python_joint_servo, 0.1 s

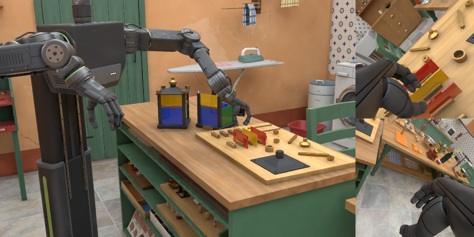R joints 111 96 -106 128 -97 59 -166, 417 -343 301, 0 0 -100, 94 34 0, 40, tips 13 13 104, 18 66 105, 3 66 106, -10 66 102, -23 68 92. L joints 82 71 -113 108 37 -69 108, 481 412 113, 0 0 -100, -65 -76 0, 24, tips 13 -21 104, 19 -57 105, 6 -57 105, -8 -33 56, -18 -32 50. Torso joints 860. Base. Camera 1060 -1078 572, -49 83 -26, 86 50 -3
right.servo_j([1.931, 1.683, -1.841, 2.241, -1.699, 1.034, -2.893])
right.gripper.move(0.040)
right.move_thumb(0.013, 0.013, 0.104)
right.move_index(0.018, 0.066, 0.105)
right.move_middle(0.003, 0.066, 0.106)
right.move_ring(-0.010, 0.066, 0.102)
right.move_little(-0.023, 0.068, 0.092)
left.servo_j([1.430, 1.234, -1.966, 1.880, 0.638, -1.196, 1.883])
left.gripper.move(0.024)
left.move_thumb(0.013, -0.021, 0.104)
left.move_index(0.019, -0.057, 0.105)
left.move_middle(0.006, -0.057, 0.105)
left.move_ring(-0.008, -0.033, 0.056)
left.move_little(-0.018, -0.032, 0.050)
torso.move(0.860)
base.move(0.000, 0.000, 0.000)

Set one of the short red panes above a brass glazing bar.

right.servo_j([1.932, 1.685, -1.841, 2.243, -1.698, 1.034, -2.893])
right.move_ring(-0.010, 0.067, 0.102)
right.move_little(-0.023, 0.067, 0.092)
left.servo_j([1.414, 1.197, -1.967, 1.866, 0.635, -1.208, 1.924])
left.move_middle(0.005, -0.058, 0.105)
left.move_little(-0.018, -0.033, 0.050)
base.move(0.000, 0.000, -0.001)
